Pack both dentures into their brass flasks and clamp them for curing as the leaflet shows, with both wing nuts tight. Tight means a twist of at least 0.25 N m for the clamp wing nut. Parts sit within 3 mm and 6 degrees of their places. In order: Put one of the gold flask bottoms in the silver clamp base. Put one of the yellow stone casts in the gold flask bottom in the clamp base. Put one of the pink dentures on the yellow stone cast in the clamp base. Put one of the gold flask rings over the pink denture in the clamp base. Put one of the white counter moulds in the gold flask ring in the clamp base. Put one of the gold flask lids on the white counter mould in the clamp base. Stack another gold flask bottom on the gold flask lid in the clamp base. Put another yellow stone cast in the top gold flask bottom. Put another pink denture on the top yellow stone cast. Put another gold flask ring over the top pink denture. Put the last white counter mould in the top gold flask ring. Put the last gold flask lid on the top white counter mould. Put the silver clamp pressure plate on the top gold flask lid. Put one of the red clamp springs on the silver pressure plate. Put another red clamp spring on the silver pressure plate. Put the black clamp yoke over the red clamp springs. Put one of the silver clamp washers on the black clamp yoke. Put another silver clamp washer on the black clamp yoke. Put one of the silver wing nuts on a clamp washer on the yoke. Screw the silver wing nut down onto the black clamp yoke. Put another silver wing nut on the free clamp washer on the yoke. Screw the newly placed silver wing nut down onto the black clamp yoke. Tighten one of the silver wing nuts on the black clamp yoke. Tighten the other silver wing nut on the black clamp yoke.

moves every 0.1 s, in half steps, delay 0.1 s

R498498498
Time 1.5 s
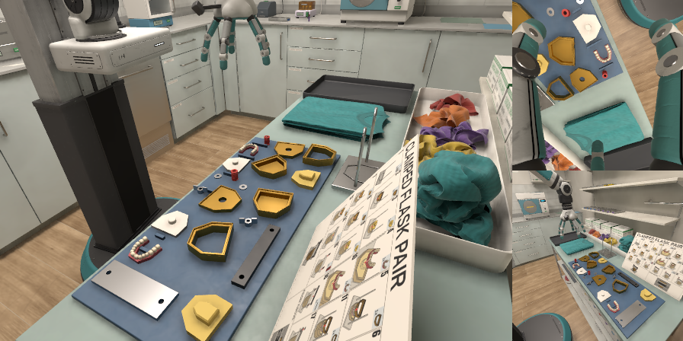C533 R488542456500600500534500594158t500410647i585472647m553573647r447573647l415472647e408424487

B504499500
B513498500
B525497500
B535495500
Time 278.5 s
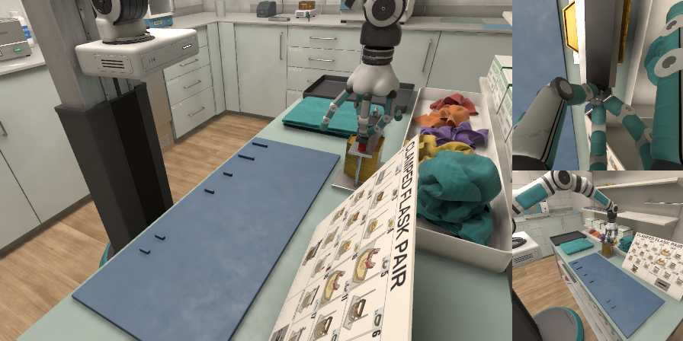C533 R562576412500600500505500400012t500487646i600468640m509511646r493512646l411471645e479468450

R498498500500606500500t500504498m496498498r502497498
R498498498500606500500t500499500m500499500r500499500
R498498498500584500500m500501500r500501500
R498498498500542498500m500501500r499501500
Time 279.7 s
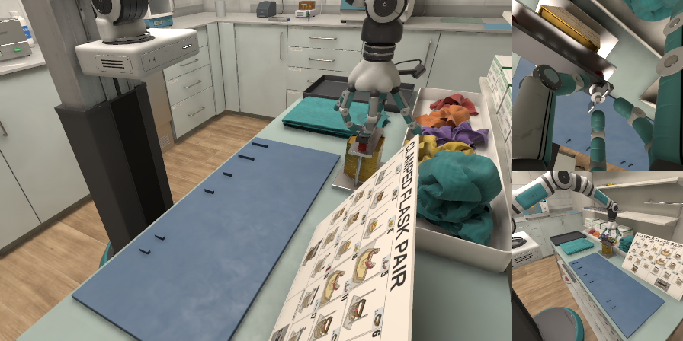C533 R562574412500600500426500432042t500470646i604466637m518524646r484524646l395466636e478467451

Rt500498500l494498495
R497498494
R495498485l497499497
R494498481r499500500
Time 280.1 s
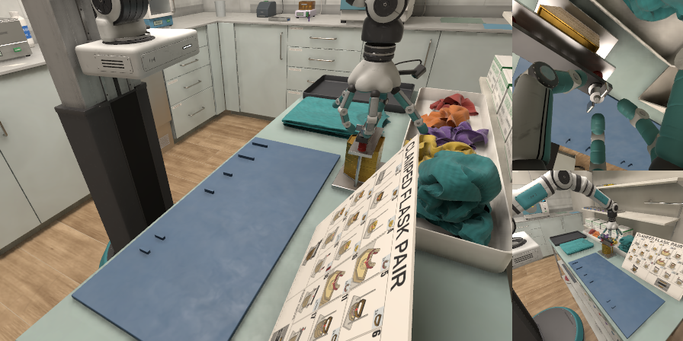C533 R562574411500600500426500432049t500467646i612464629m520527647r481527646l389464631e478467451

R497498482
R495498474
R490498459
R475498456
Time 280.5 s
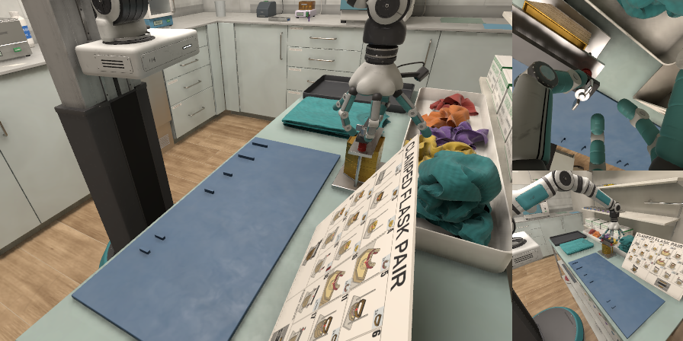C533 R561574406500600500426500432050t500467646i613464629m520527647r481526646l389464631e478469448

R458498469
R448498492
R449498520t500504500
R467498541t500504499
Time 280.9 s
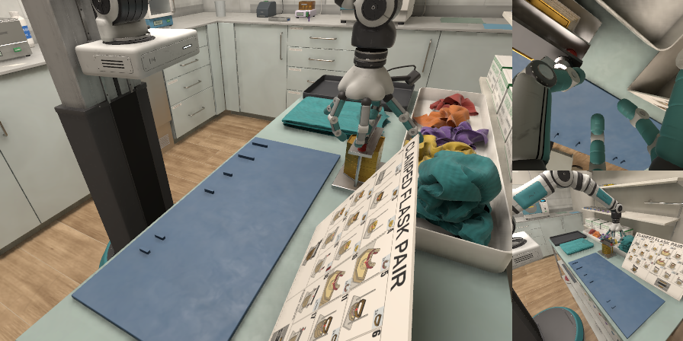C533 R553574401500600500426500432052t500464647i613464629m520527647r481526646l389464631e475465446

R492498552t500504499
R519500549
R541502533t500498501
R550502505
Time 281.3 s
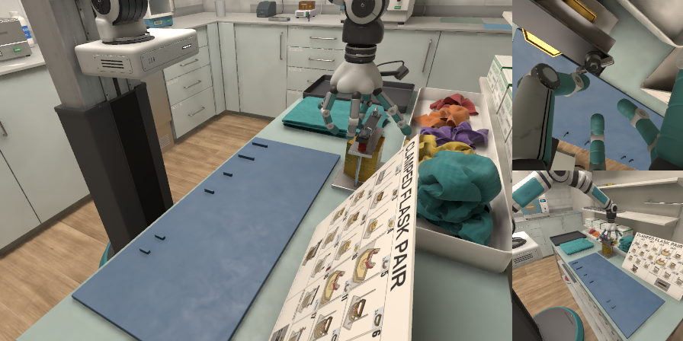C533 R553574410500600500426500432046t500472645i613464629m520527647r481526646l389464631e473460450

R545500477t500494502
R527498458t500494502
R500498447t500495501
R473498454
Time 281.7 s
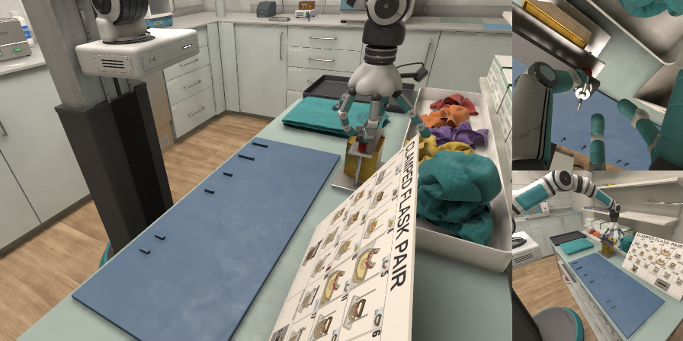C533 R561574406499600500427500432051t500465647i613464629m520527647r481526646l389464631e478469448

R452498472
R447498500t500503499
R454498527t500505499
R472498546t500505499
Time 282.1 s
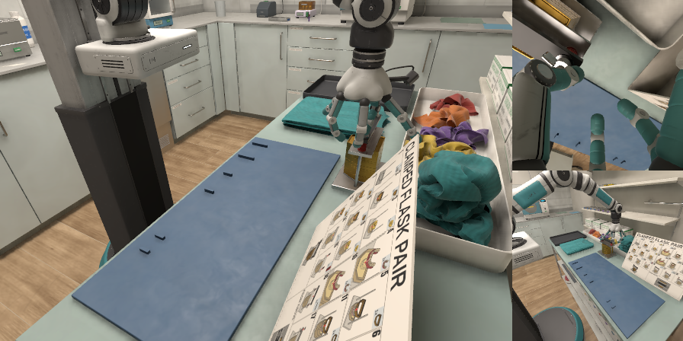C533 R553574402500600500426500433052t500463648i613464629m520527647r481526646l389464631e474465446

R498500555t500504499
R527500546
R546502526
R549502499t500496501
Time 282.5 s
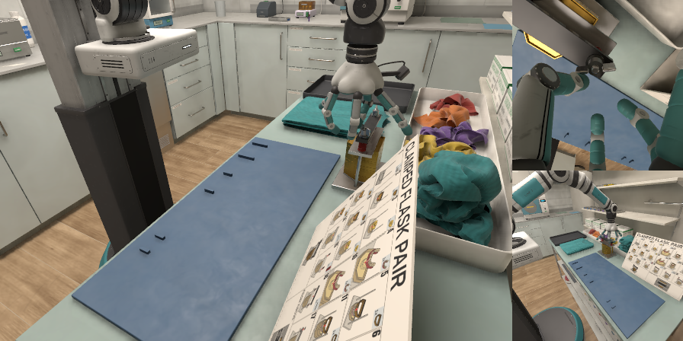C533 R554574411500600500426500432047t500472645i613464629m520527647r481526646l389464631e474461450

R539500470t500494502
R520498454t500494502
R492498447
R468498459
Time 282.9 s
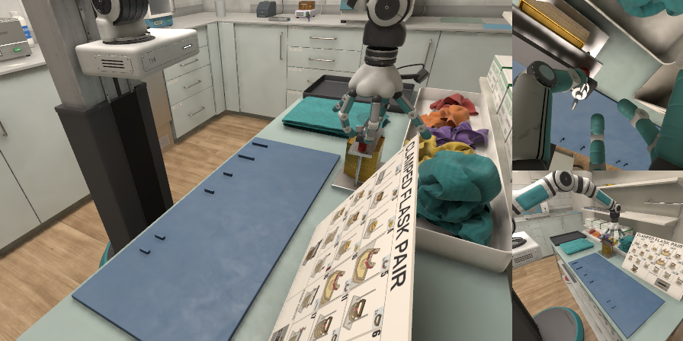C533 R561575405499600500427500432051t500464647i613464629m520527647r481526646l389464631e478470448

R450498481
R449498508t500504499
R457498533t500505499
R479498549t500505499
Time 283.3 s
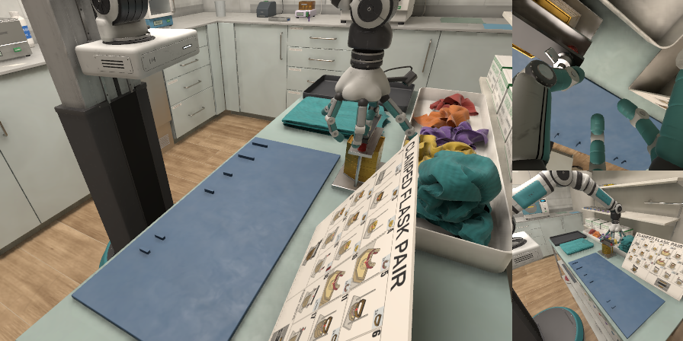C533 R552574402500600500426500433052t500464647i613464629m520527647r481526646l389464631e474464446

R506500554t500503499
R533502543
R548502519t500498501
R549500491t500495502
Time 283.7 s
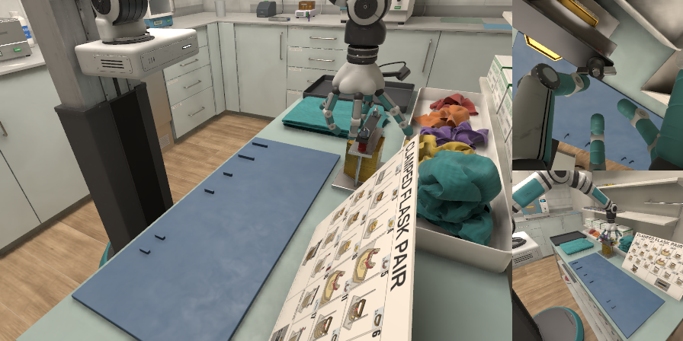C533 R555574411500600500426500432046t500473645i613464629m520527647r481526646l389464631e474461450

R536500465t500494502
R513498453t500494502
R484498450
R463498464
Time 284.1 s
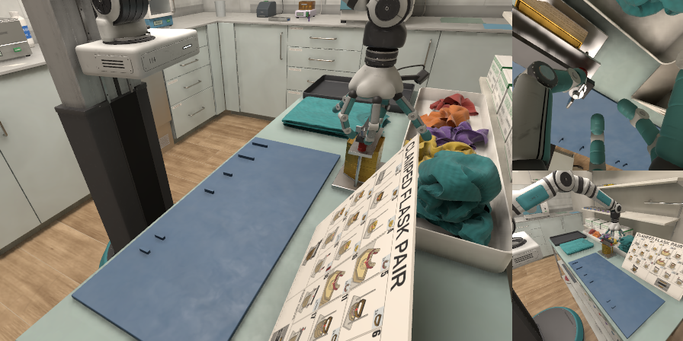C533 R561575404500600500427500432052t500464648i613464629m520527647r481526646l389464631e478470447

R447498488t500502499
R450498516t500504499
R463498540t500505498
R487500551t500505498
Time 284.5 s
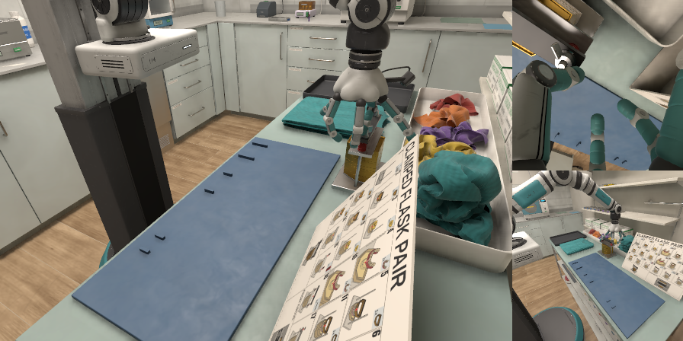C533 R552575403500600500426500433051t500465647i613464629m520527647r481526646l389464631e474463446

R516500552
R526502540
R516500521
R506500509t500494503
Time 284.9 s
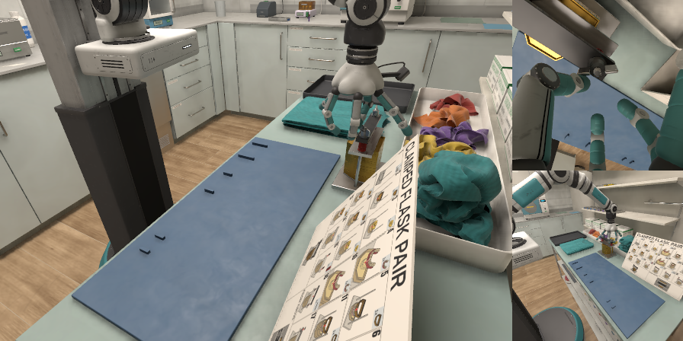C533 R554575411500600500426500432046t500473644i613464629m520527647r481526646l389464631e474461450

Rt500492503
Rt500491504
Rt500490503
Rt500490503
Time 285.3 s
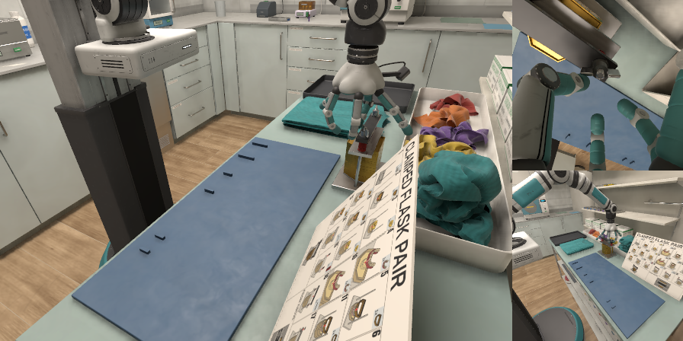C533 R554575411500600500426500432047t500471645i613464629m520527647r481526646l389464631e474461451

Rt500490503
hold
Rt500493502
R500492500
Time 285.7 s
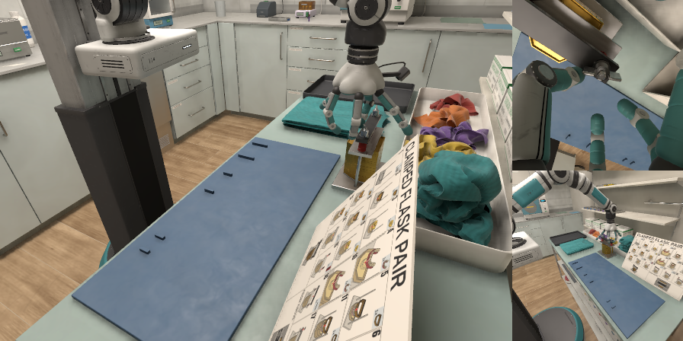C533 R554575412500600500427500432053t500463648i613464629m520527647r481526646l389464631e475461451

R498478500t500499500
R498470500t500501500
R498470500t500503499
R498476498t500505499
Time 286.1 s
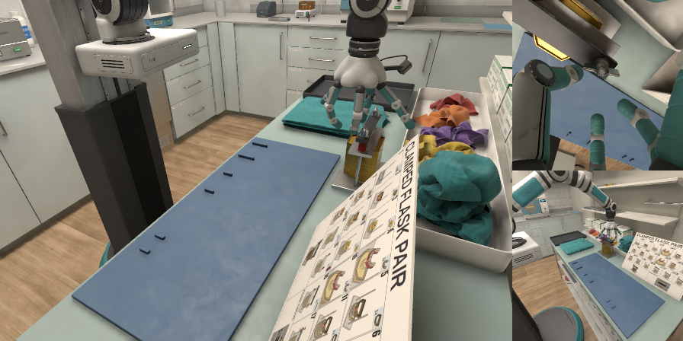C533 R554571412500600500426500432054t500461648i613464629m520527647r481526646l389464631e474460451

Rt500505499
Rt500504499
hold
R498498500
hold
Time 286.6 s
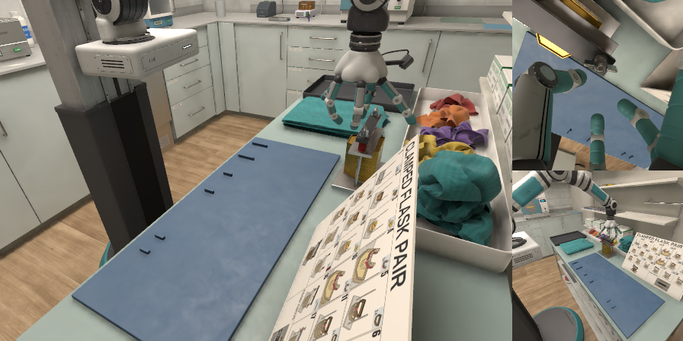C533 R554569412500600500426500432050t500467647i613464629m520527647r481526646l389464630e473459452

hold
R498498500
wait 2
Rt500498501i499500501m501502501r499502501l499500499
Rt500485504i493502506m508512504r492512504l505502504
Rt500469505i484505512m520528504r480528505l514505510
Rt500452500i477507515m529539500r471539501l521507513
Rt500457496i478507513m526536496r474536496l519506510
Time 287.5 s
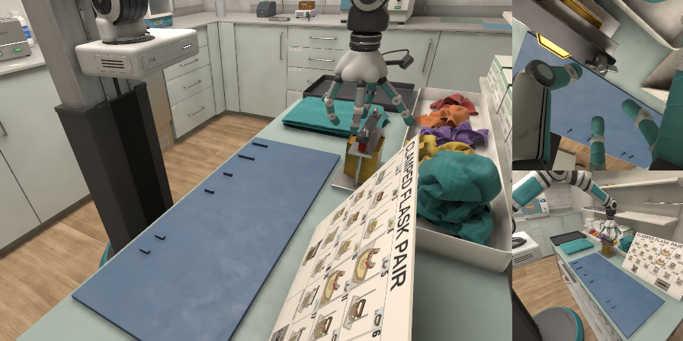C533 R554569412500600500426500432076t500453651i607465634m527537651r473537650l395466636e473459452

hold
R498498500
hold
hold
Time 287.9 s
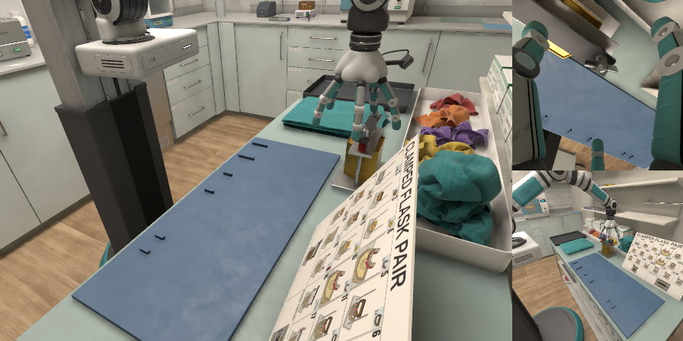C533 R554569412500600500426500432158t500411647i586472646m552572647r448571647l414472647e473459452

hold
R501498504500486500500t500506500i497501500m498498500r502497500l503501500
R503498507500468500500t500510500i494502500m496495500r504494500l506502500
R509498515500444500500t500512500i491503500m495492500r506492500l509503500
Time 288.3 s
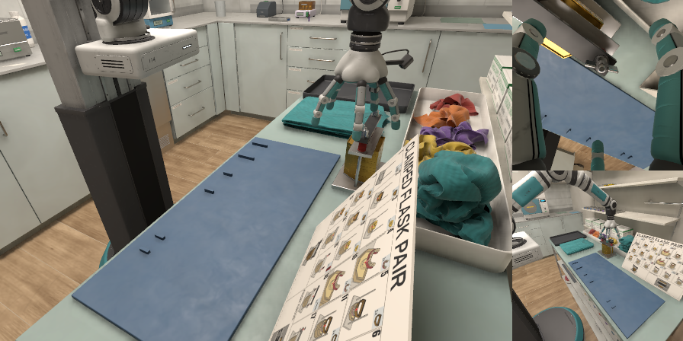C533 R555569412500600500429500430158t500411647i585472647m552572647r448572646l415473647e473459452

R514498522500420500500t500509500i490503500m494491500r506491500l510503500
R519498527500404500500t500507500i490503500m494491500r506491500l510503500
R521498526500398500500t500505500i490503500m494491500r506491500l510503500
R521498525500396500500t500504500i490503500m494492500r507491500l511503500
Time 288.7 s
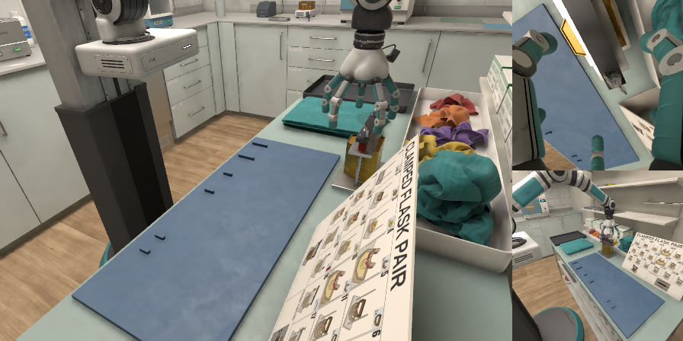C533 R558569417500600500476500403136t500424647i573476647m545562647r455561647l427476647e475460454

R519498527502394500500t500505500i490504500m494491500r507491500l511503500
R519498527502394500500t500506500i490504500m494492500r507491500l511504500
R521498526500394498500t500507500i490504500m494491500r507490500l511504500
R521498526500396498500t500508500i489503500m493491500r507490500l511504500
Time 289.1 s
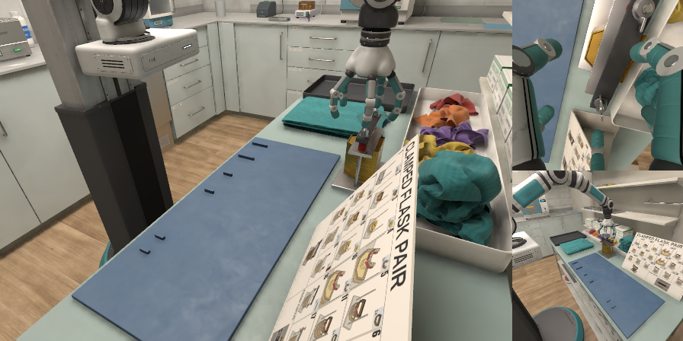C533 R563569422500600500552500415115t500431647i562480647m538552647r463551647l439480647e477462456

R519498525500396500500t500508500i489503500m493491500r507490500l511504500
R519498525500394500500t500509500i489503500m493491500r507490500l511504500
R519498527500394500500t500509500i489504500m493491500r507490500l511504500
R521498526500396500500t500509500i489504500m493490500r507490500l512503500
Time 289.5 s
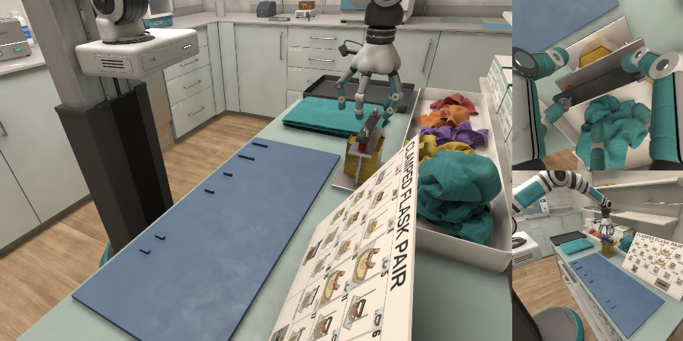C533 R568569428500600500597500477091t500440647i549484647m531542647r471540647l452485647e480464459

R519498527500396500500t500509500i488504500m493490500r507490500l512503500
R519498527500394500500t500510500i488504500m493490500r504495500l511503500
R521498525500394500500t500511500i494502500m496495500r503496500l505502500
R521498525500394500500t500511500i494502500m496495500r503497500l505502500
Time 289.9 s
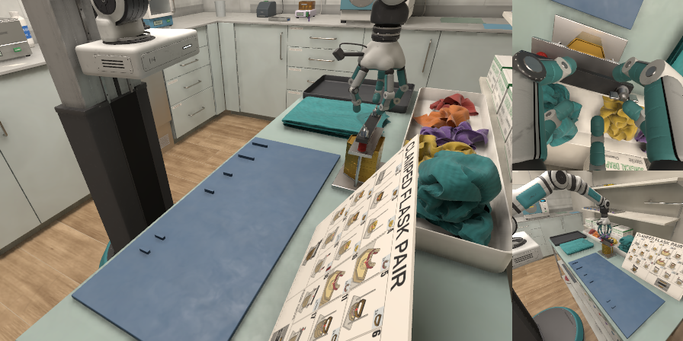C533 R573569434500600500585500552066t500452647i536488647m523531647r479529647l465488647e482467461

R519498527500398500500t500511500
R517496523500408500500t500506500
R514498518502422500500t500506500
R508498513502446500500
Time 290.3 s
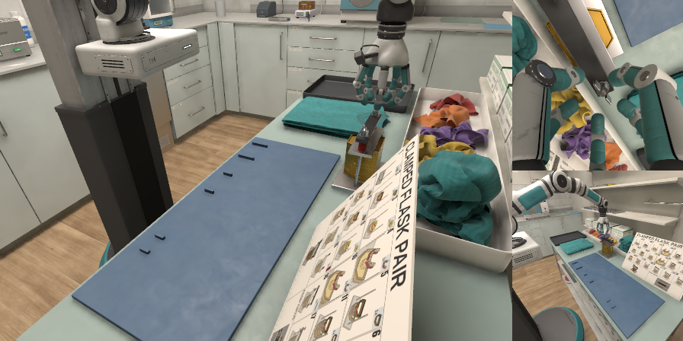C533 R578569439499600500527501596051t500464647i531490647m519526647r481526647l469490647e485471464

R503498507500468498500
R500498502500484498500
hold
hold
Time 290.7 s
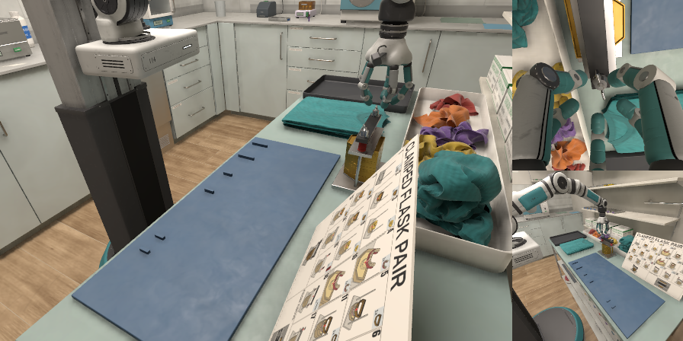C533 R579569442500600500498500600048t500468647i530490647m519526647r481526647l470490647e486472464

hold
hold
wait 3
R495506497500504500500
R495516497500510500500
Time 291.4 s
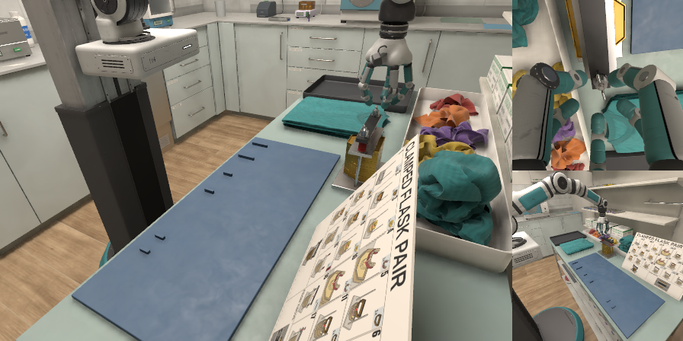C533 R579569441500600500498500600048t500468647i530490647m519526647r481526647l470490647e486472464

R498526498500508500500
R498528500500504500500t500503500i497501500m498497500r501498500l503501500
R498522500t500507500i494502500m496495500r503495500l506502500
R498512498t500510500i491503500m494492500r505493500l509503500
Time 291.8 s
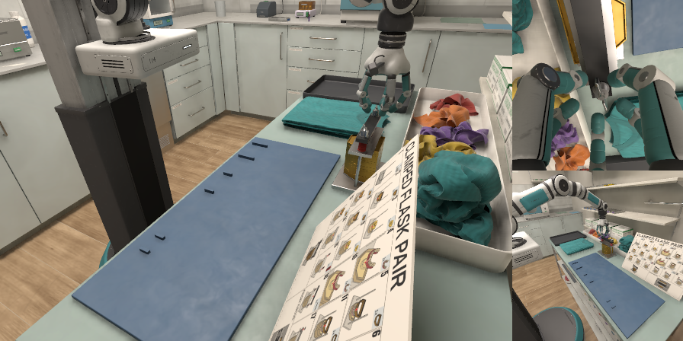C533 R579575441500600500503500600046t500469647i529491647m518525647r482525647l471491647e487475464

R496506499t500511499i489503499m494491499r506491499l510503499
R496502499t500511499i488504499m493490499r507490499l511504499
Rt500506499i494502499m496495499r507491499l506502499
Rt500505500i495502500m497495500r503496500l505502500
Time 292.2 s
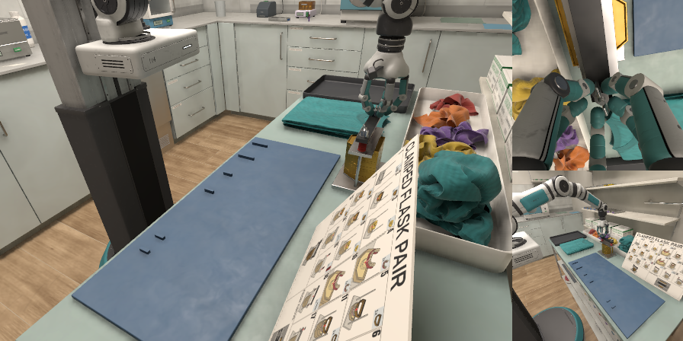C533 R579576441500600500503500600021t500482647i518494647m511515647r488516646l482494647e487475464

Rt500504500i500500499m500500499r503496500l505501500
Rt500504498i492502496m496494496r503496497l506502497
Rt500510493i482506489m489485489r509487490l515505490
R498498498500508500500t500515489i475508483m485479483r513482484l520507484
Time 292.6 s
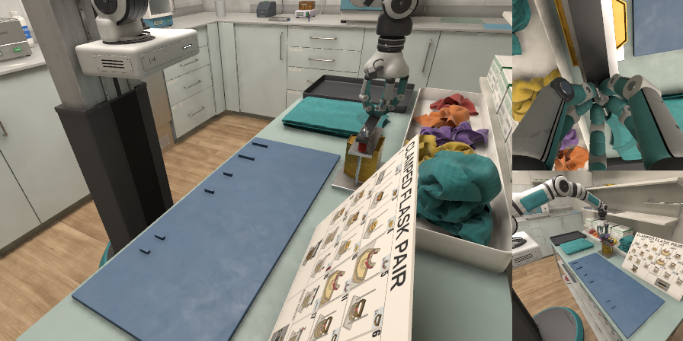C533 R579576441500600500503500600014t500486646i517494647m510515646r492511645l488496645e487476464

R497496496500544500500t500512492i478508486m487481486r511486488l515505489
R497494494500584498500t500512492i477509484m486480485r512486488l516504489
R495494495500602498500t500514491i475510482m485478482r513485486l518504487
R495494495500606498500t500515490i473510480m484477481r514484485l519505486
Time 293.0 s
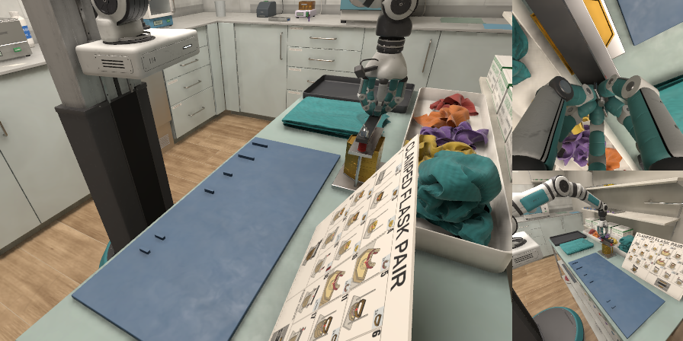C533 R579577441500600500543500590010t500488644i515494646m509513646r493508643l491498642e487475464

R493494495500606500500t500513492i476510484m486479484r512486488l516504489
R493494495500604500500t500510494i480509487m488482487r510489491l512502492
R491494498500602500500t500512493i477510484m486480484r511487489l515503490
R491496498500600500500t500514491i474511481m484478481r512485486l517503487
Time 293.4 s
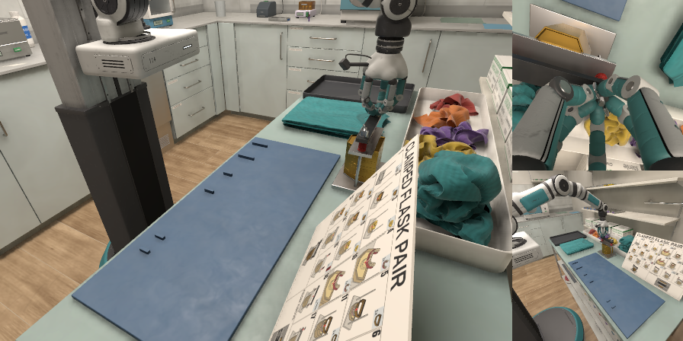C533 R578577440500600500594500534010t500488644i515493646m510513646r493509644l491498642e486475464

R492496500500598500500t500515490i473512480m483477480r513483485l519503486
R492496500500596500500m482477480
R492496501500594500500i473513480r512484486l518503487
R492496501500590500500
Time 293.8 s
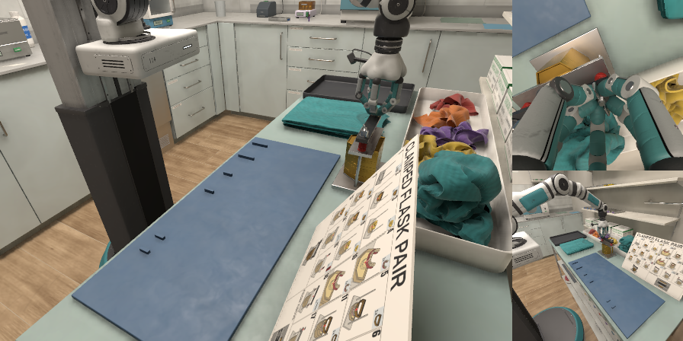C533 R577577441500600500593500464010t500488644i515493646m511513646r494508643l492498642e486474464

R493496503500586500500
R494496503500582500500i474514480l518501488
R494496503500578500500
R494496503500576500500
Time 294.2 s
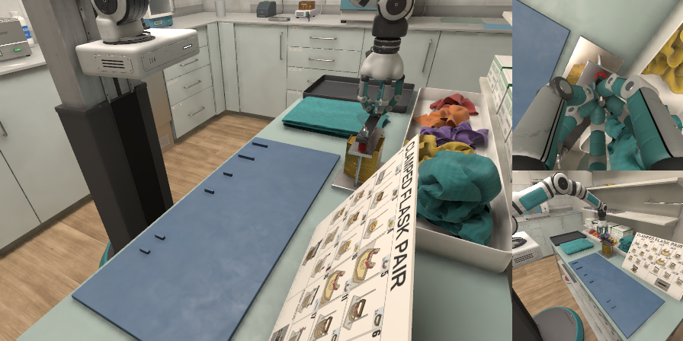C533 R577577441500600500555500416010t500488644i515493646m511513646r494509643l492498642e486473464

R496496503500572500500i474515479m480478480r511484487
R496496503500566500500
R496496503500562500500
R496496503500558500500i474516479m480478479l518500488
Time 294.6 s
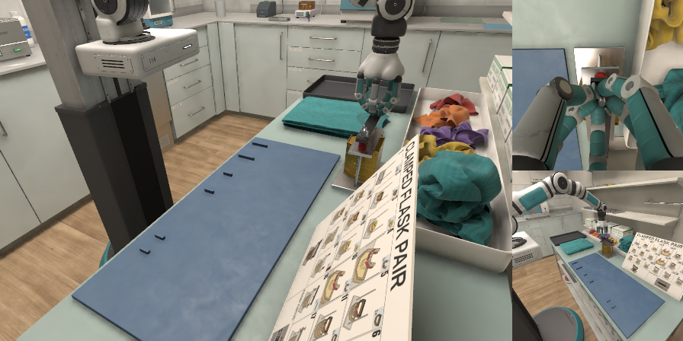C533 R577577442500600500507500400010t500488644i515493646m511513646r494509643l492498642e486472464

R498496502500552500500
R502496502500546500500t501514491i473519478m475480478r507484488l516498489
R504496501500530500500t500513491i472514480m476479480r508482485l515504488
hold
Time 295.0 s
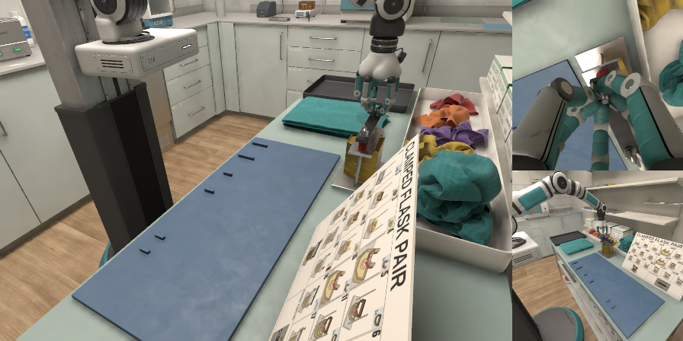C533 R576577442500600499474499403011t500491643i517490646m519510646r499509642l495500640e486472465

hold
R506496497502474498500i473515480m475479480r508483487l513503490
R506496497502448498500t500504496i482512487m480486486r501489493l505500496
R504496497500460500500t500488502i500506496m493501496r492506501l487495504
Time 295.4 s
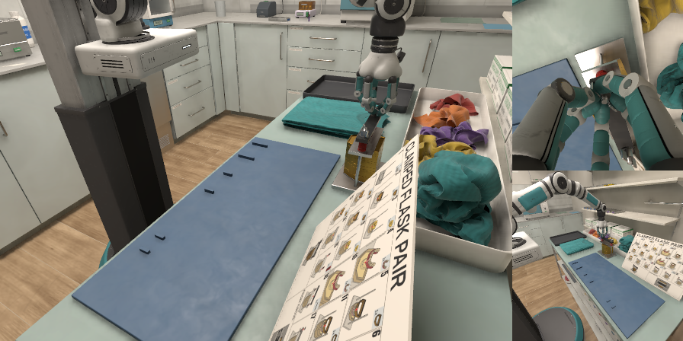C533 R576577442500600500486500401008t500492642i514488646m517510646r499509642l495499640e486472465

R500496500500484500500t500479504i514502500m503513500r485516504l476492506
R500494502t500476505i516499501m506515501r484517505l475492507
R500490502t500476505i516499501m506515501l482495504
R500480498500496500500t500483503i508499501m503509501r494506502
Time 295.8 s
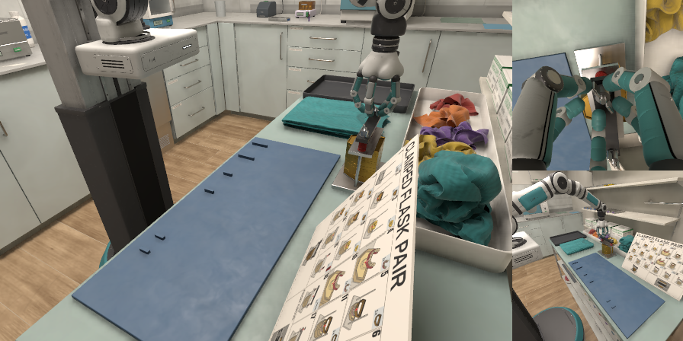C533 R577576442500600500498500400039t500472645i526490646m518522646r485522646l474491646e486472464

R495468493500484500500t500497501i502501501m500503501
R488462480500456500500t500504500m499500500l499500500
R480466469500426500500
R479480463502410500500i499500500m499499500
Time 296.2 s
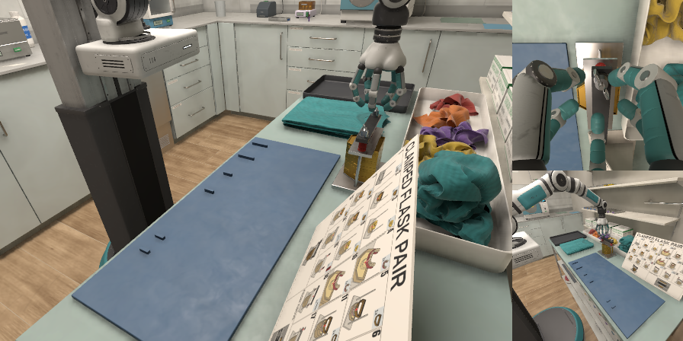C533 R575570440500600499521499402050t500466647i531490647m520527647r481526647l469490646e484469464

R479492463500406500500
R478500461500404500500t500501500
R479498463500402500500
R476498462500402500500
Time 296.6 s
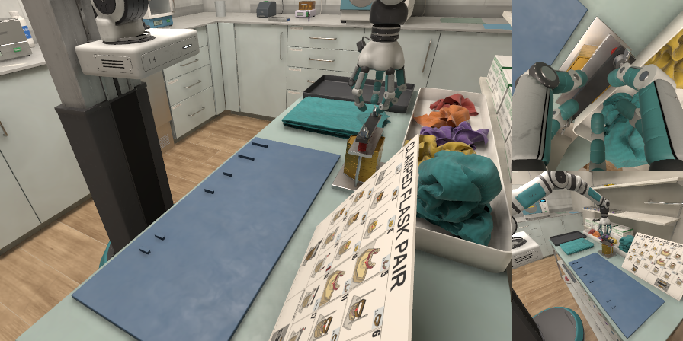C533 R571569432500600500579500439048t500468647i531490647m519526647r481526647l469490646e481466461

R476498462500404500500
R476498462500404500500
R478498461498402500500
R479498463498402500500
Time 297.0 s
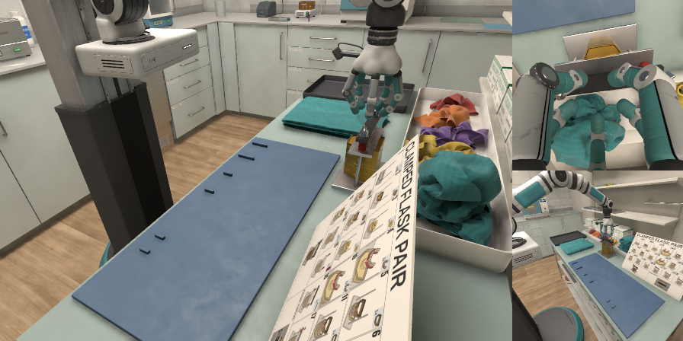C533 R567569424500600500600500507048t500468647i531490647m519526647r481526647l469490646e479464457

R479498463500404500500
R479498463500406500500
R479498465500412500500
R482498471500422500500
